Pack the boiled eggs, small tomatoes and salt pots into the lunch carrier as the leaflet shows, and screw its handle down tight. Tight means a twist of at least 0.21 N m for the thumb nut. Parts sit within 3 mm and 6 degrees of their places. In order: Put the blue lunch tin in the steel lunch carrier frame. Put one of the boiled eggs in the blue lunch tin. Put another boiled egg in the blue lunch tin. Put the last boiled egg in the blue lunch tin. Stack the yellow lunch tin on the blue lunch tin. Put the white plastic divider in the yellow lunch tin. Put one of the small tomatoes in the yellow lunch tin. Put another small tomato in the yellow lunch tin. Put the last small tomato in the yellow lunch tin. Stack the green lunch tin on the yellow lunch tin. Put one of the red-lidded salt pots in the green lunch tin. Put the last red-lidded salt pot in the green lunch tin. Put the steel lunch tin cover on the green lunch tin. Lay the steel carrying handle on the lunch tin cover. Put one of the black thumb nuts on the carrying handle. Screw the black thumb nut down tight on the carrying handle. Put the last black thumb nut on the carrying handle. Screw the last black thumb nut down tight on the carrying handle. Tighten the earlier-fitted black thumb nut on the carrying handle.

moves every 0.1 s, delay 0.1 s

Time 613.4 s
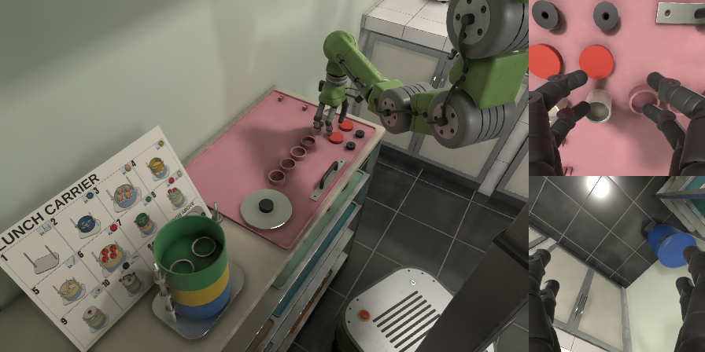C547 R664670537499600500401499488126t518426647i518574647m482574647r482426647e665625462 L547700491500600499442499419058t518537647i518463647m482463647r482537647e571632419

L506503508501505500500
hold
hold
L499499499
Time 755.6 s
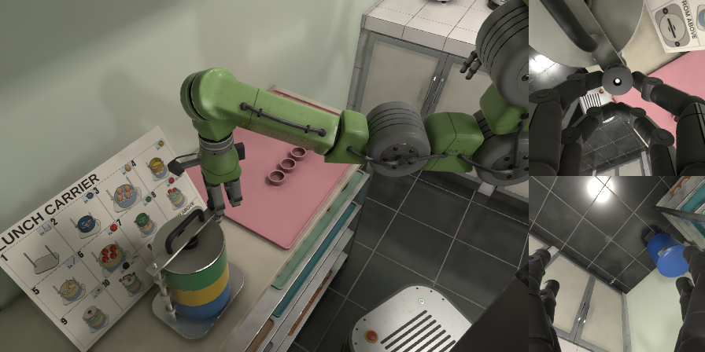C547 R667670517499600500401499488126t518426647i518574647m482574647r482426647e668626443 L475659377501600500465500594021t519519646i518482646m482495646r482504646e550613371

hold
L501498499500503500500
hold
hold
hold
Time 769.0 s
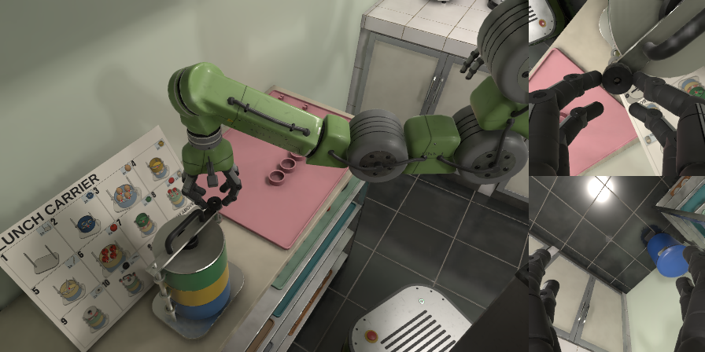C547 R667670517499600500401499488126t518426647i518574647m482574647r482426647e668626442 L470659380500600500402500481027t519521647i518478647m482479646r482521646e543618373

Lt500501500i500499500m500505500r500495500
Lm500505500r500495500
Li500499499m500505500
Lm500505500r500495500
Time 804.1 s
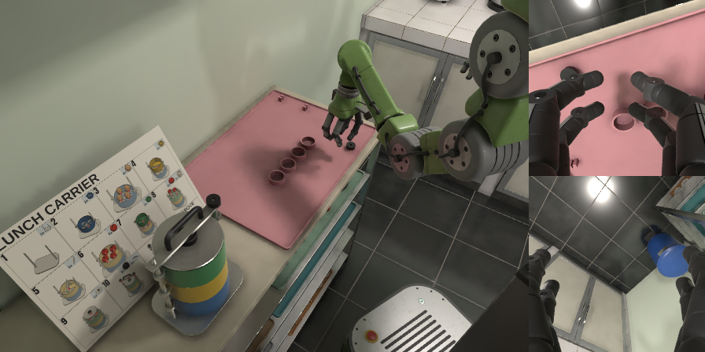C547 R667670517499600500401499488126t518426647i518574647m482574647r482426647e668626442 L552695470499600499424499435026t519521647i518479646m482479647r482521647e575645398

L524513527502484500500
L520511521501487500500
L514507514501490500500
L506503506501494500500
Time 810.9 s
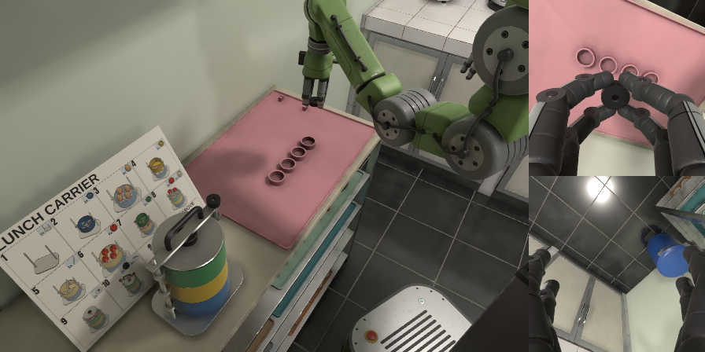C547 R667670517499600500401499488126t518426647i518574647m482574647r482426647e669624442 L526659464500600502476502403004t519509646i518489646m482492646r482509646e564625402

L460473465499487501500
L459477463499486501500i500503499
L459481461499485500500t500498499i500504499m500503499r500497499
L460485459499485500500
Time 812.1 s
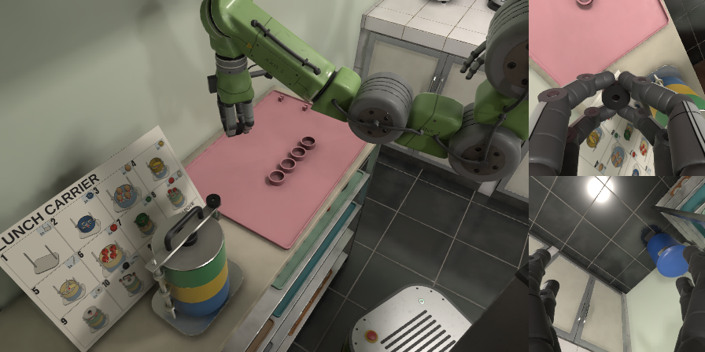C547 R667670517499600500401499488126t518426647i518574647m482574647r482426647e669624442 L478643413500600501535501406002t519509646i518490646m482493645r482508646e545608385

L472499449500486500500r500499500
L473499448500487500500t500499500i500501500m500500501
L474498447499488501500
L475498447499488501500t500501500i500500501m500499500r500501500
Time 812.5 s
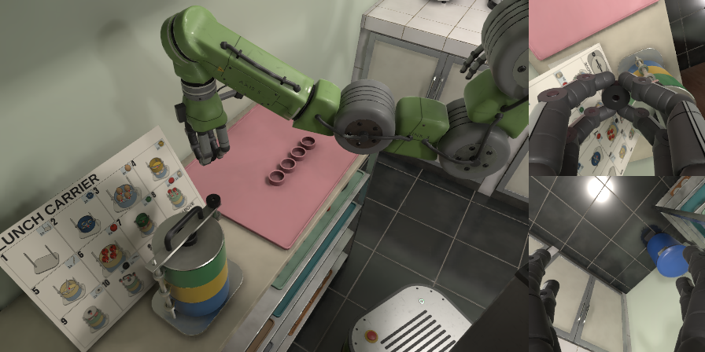C547 R667670517499600500401499488126t518426647i518574647m482574647r482426647e669624442 L466643392501600501553500415003t518509646i518490646m482493646r482508646e537608378

L476498447500488501500
L476499446500488501500
L477499446499489501500i500500499
L478499445499489501500
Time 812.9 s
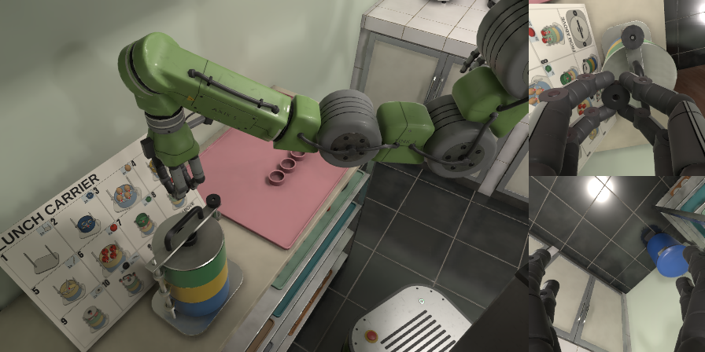C547 R667670517499600500401499488126t518426647i518574647m482574647r482426647e669624442 L456643370501600501567500426004t519509646i518490647m482492646r482508646e528607369

L480499445499488501500
L481498445500488501500t500498500i500501500m500501500r500498500
L483503452500490501500t500497499i500503499m500502499r500497499
L487514462499492502500i500504499m500503499r500496499
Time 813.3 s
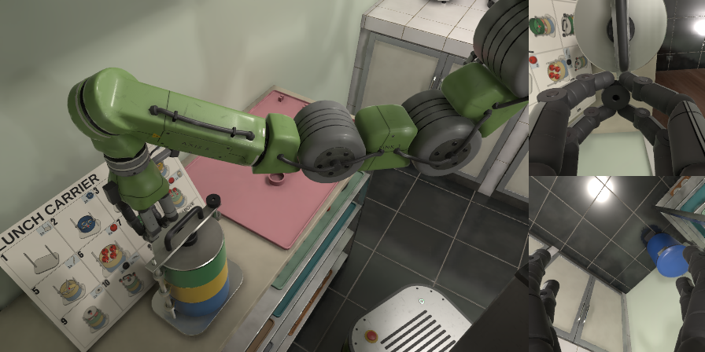C547 R667670517499600500401499488126t518426647i518574647m482574647r482426647e669624442 L447643347501600500578499438004t519509646i518489646m482492646r482508646e519604358

L492522477499495502500t500499499i500503499m500502499r500498499
L496523490i500502500m500501500r500499500
L499516499500499501500i500501500m500499500
L501508501t499500500r500500499
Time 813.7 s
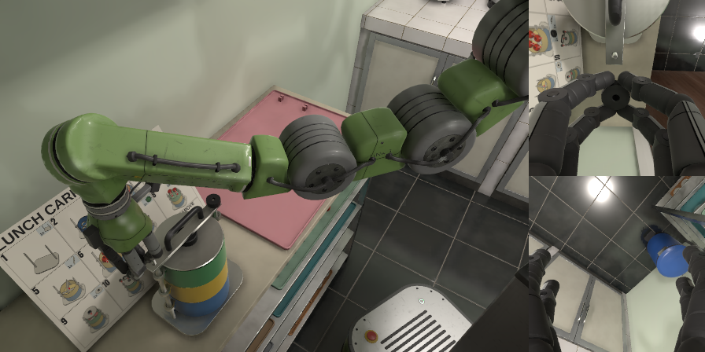C547 R667670517499600500401499488126t518426647i518574647m482574647r482426647e669624442 L442651335501600500583499444003t519508646i518490646m482493646r482508646e515606352

L502501501i500500499r500500499
Lr500501500
Lt500499500i500501499m500501500r500499500
Lt500498499i500504499m500504499r500497499
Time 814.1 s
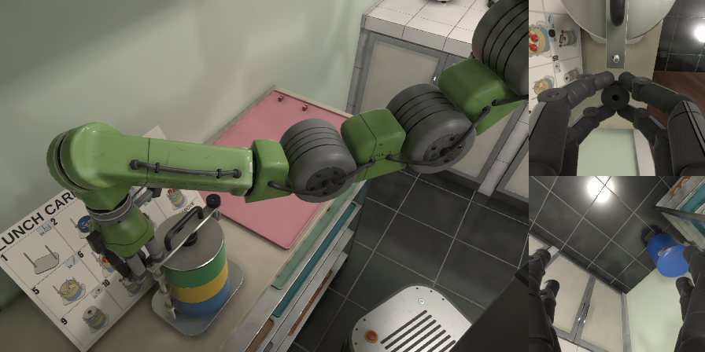C547 R667670517499600500401499488126t518426647i518574647m482574647r482426647e669624442 L442653335500600500583500445003t518509646i518489646m482492646r482508645e515607352

Lt500497499i500505498m500505498r500495498
L503498501m500504499
L503498501i500503499m500503499r500497499
Lt500499499m500502499
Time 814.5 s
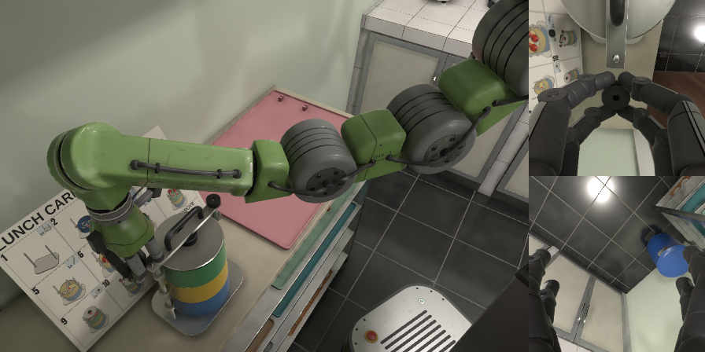C547 R667670517499600500401499488126t518426647i518574647m482574647r482426647e669624442 L442653335500600500583500445002t519508646i518490645m482493645r482507645e516608352

Lt500499500i500502500m500501500r500498500
Li500501500r500499500
L502499500
L505500505m500501499
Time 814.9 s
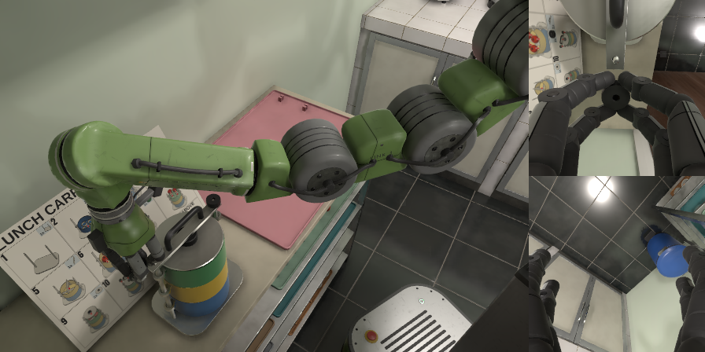C547 R667670517499600500401499488126t518426647i518574647m482574647r482426647e669624442 L442653336500600500583500445003t519508646i518490646m482493646r482508646e516608352

L507501510t499500500i500501500m500500499
L509502513m500499500r500500499
L509502512i500500499
L508502509r500501500
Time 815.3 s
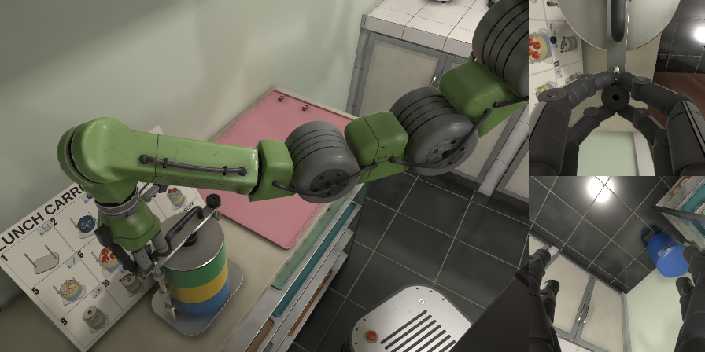C547 R667670517499600500401499488126t518426647i518574647m482574647r482426647e669624442 L444654339500600500583500445003t518509646i518489646m482492646r482508646e518610354

L506501506i500499500
L504499503
L503499501500501499500i500501500r500499500
hold
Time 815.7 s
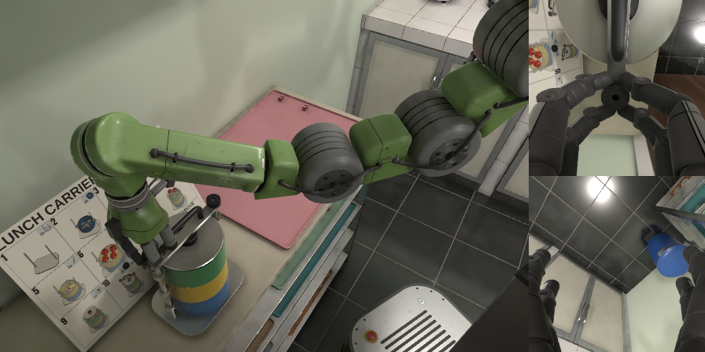C547 R667670517499600500401499488126t518426647i518574647m482574647r482426647e668624442 L446655342500600500583500445004t518509646i518489646m482492646r482508646e520612356

hold
L501500499r500501500
L501501499
L501501499t500501500i500500501
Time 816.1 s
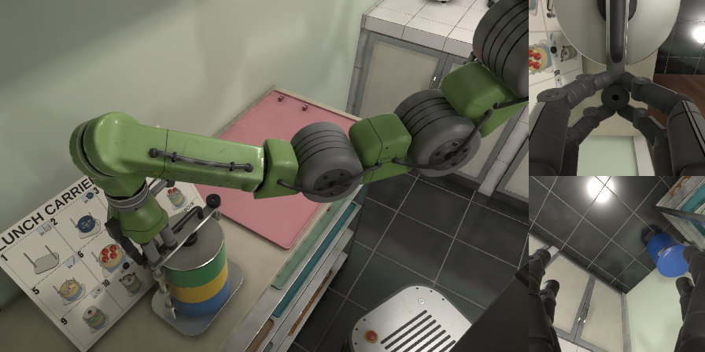C547 R667670517499600500401499488126t518426647i518574647m482574647r482426647e668624442 L446655342501600500583499444003t518509646i518489646m482492646r482508646e519612356

L502502500m500499500
L502502500
L502502500i500500499
Lt500499500i500501499m500501500r500499500
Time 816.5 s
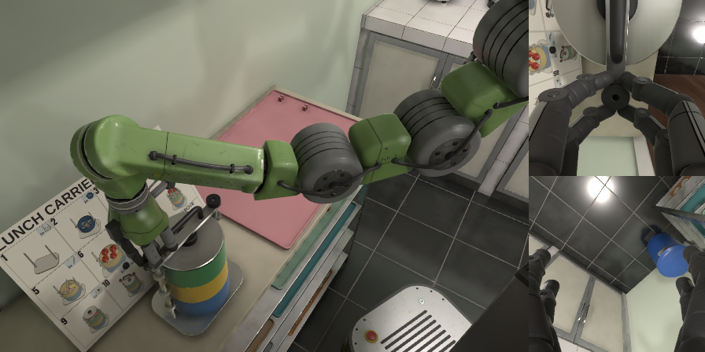C547 R667670517499600500401499488126t518426647i518574647m482574647r482426647e669624442 L446656342501600500583499444004t518509646i518489647m482492646r482508646e519612356

hold
Lt500498499i500503499m500502499r500497499
Li500502499
Lt500499500i500501500m500501500r500499500
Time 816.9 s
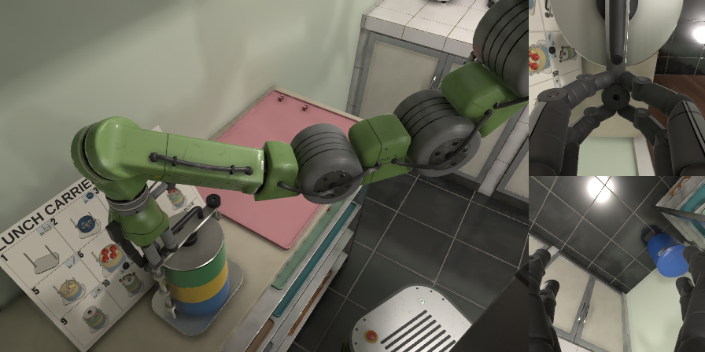C547 R667670517499600500401499488126t518426647i518574647m482574647r482426647e669624442 L446656342501600500583499444003t519509646i518490646m482493645r482508646e519613356

L502501499
L502503500t500499500i500502500r500498500
L502503500r500499500
L501502500i500501500m500500499
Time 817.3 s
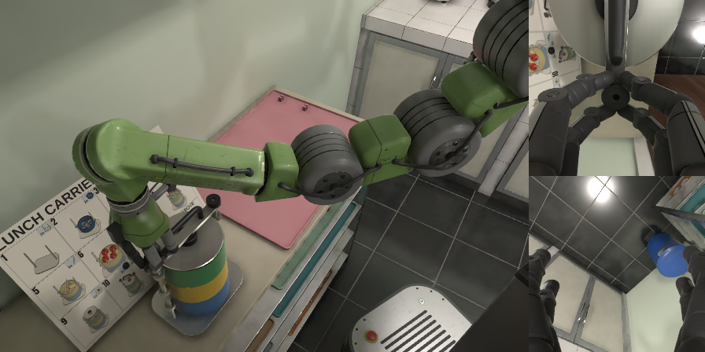C547 R667670517499600500401499488126t518426647i518574647m482574647r482426647e669624442 L446657342501600500583499444003t519508646i518490646m482492646r482508646e520613356

L501502500t499500500m500499500
Lr500500499
L501501500i500499500
Lr500501500
hold
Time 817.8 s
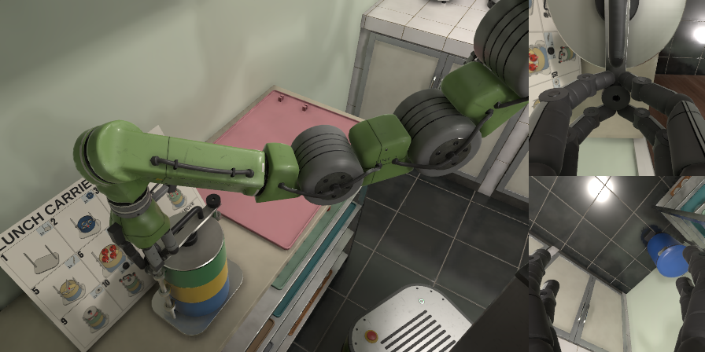C547 R667670517499600500401499488126t518426647i518574647m482574647r482426647e668624442 L446658342501600500583499444003t518509646i518490646m482492646r482508646e519614356

hold
Lt500502500i500498500m500498501r500501501
Lt500506500i500495500m500493501r500506501
Lt500510500i500491501m500488501r500510501
Lt500511500i500490501m500487501r500511500
Lt500507500i500492501m500490500r500508500
Li500496500m500496500
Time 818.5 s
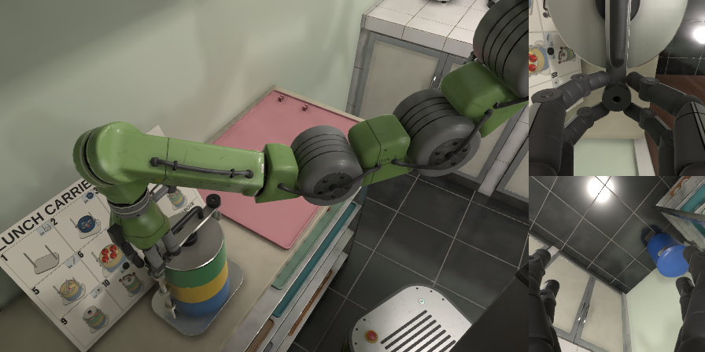C547 R667670517499600500401499488126t518426647i518574647m482574647r482426647e668624442 L446659342501600500583499444019t518518646i518483647m482483646r482517647e519614356

hold
hold
hold
hold
L501495499
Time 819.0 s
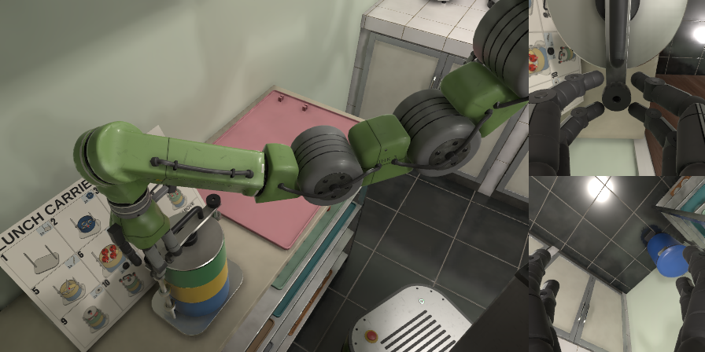C547 R667670517499600500401499488126t518426647i518574647m482574647r482426647e669624442 L446658342501600500583499444026t518521646i518479647m482479646r482521647e520614356

L501488498
L499484496
L497484492
L496488492
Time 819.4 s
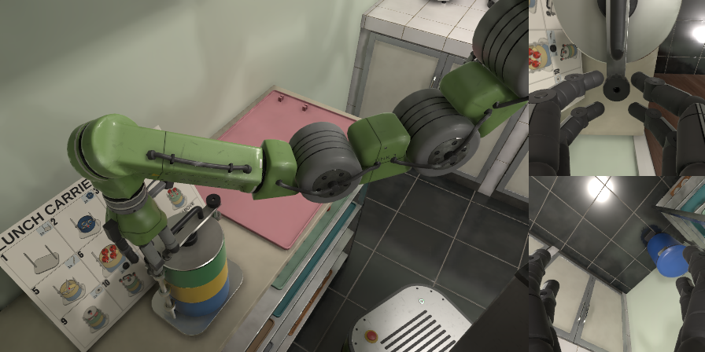C547 R667670517499600500401499488126t518426647i518574647m482574647r482426647e669624442 L446654341501600500583499444026t518521646i518479647m482479646r482521647e519612355

L499494495
L501498498
hold
hold
L505501505500500501500t500496500i500505500m500505500r500495500
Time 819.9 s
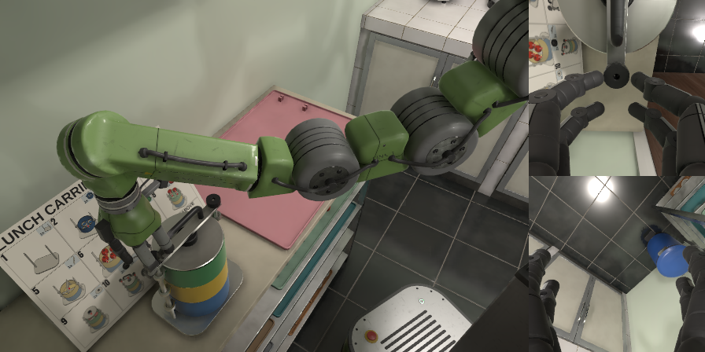C547 R667670517499600500401499488126t518426647i518574647m482574647r482426647e668624442 L444652339501600500583499444026t518521646i518479647m482479646r482521647e517609354

L508503510500497502500
L507502508500482502500t500496500i500505500r500495500
L504500503500466501500t500496500i500505500m500505500r500495500
L501499501500457500500t500496500i500505500m500505500r500495500
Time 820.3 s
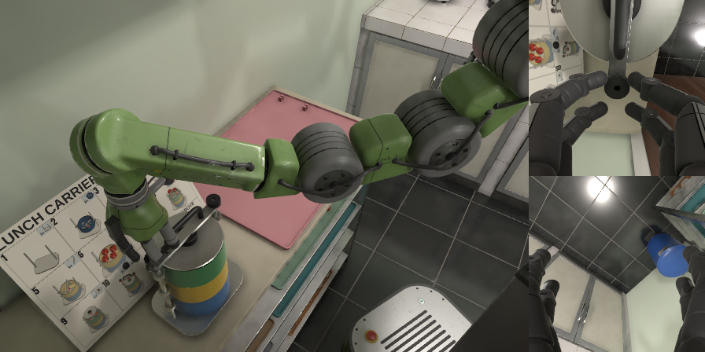C547 R667670517499600500401499488126t518426647i518574647m482574647r482426647e669624442 L446653342499600500588501453018t518517646i518483647m482483646r482517647e520613356

L501499500500456500500t500496500i500505500m500505500r500495500
L501499500500456500500t500496500i500505500m500505500r500495500
L502498499500459500500t500496500i500505500m500505500r500495500
L502498500501473500500t500496500i500505500m500505500r500495500
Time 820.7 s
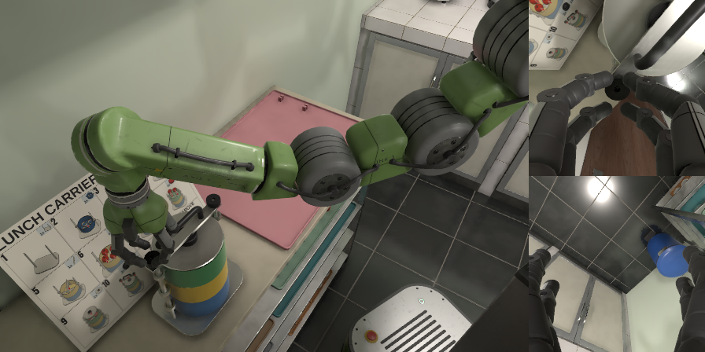C547 R667670517499600500401499488126t518426647i518574647m482574647r482426647e668624442 L446653342499600499599501513008t518512646i518489647m482489647r482511647e519615356

Lt500496500i500505500m500505500r500494500
Lt500496500i500504500m500505500
Lt500496501i500503500
L502500499t500497499i500505498m500506498r500494498
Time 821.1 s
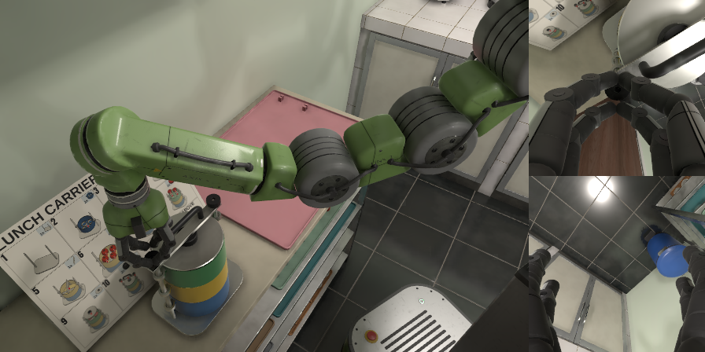C547 R667670517499600500401499488126t518426647i518574647m482574647r482426647e669624442 L446653342500600500593501536000t518508647i518494647m482493647r482507647e519615356

L502504499t500493496i500512494m500512494r500487494
L502507499500503500500t500490495i500516492m500516492r500484492
L502505499500523500500t500488494i500518491m500519490r500481490
L502504500499544500500
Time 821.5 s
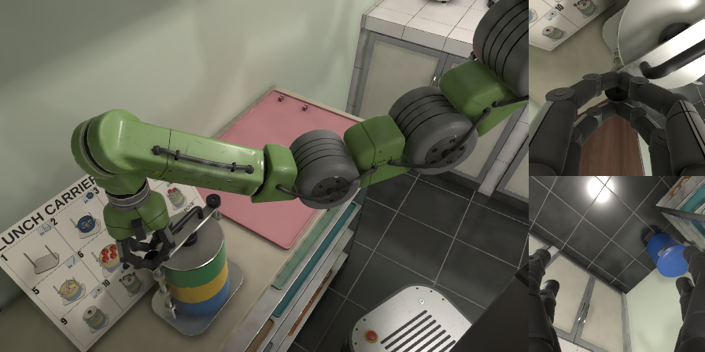C547 R667670517499600500401499488126t518426647i518574647m482574647r482426647e669624442 L446654342499600500594501535000t518506646i518495646m482494647r482505647e519616356

L503504500499556500500
L502504500499559499500
L502504499499559499500
L502503499499559499500
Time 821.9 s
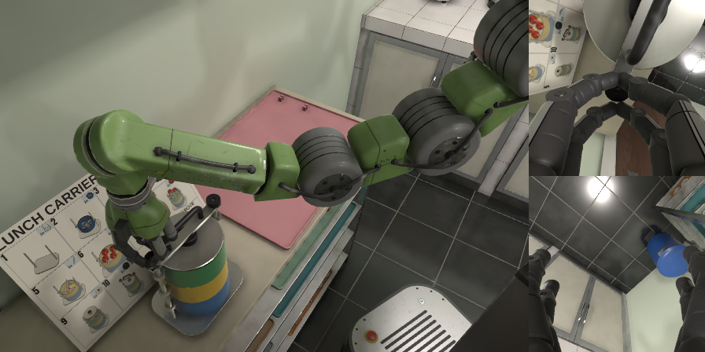C547 R667670517499600500401499488126t518426647i518574647m482574647r482426647e668624442 L446654342498600500594501466000t518506646i518495646m482495647r482505647e519614356

L503503499499559499500i500518492r500480491
L502503499499559499500i500517492r500482491
L502503499499559499500
L502503498499559500500i500518492r500481490
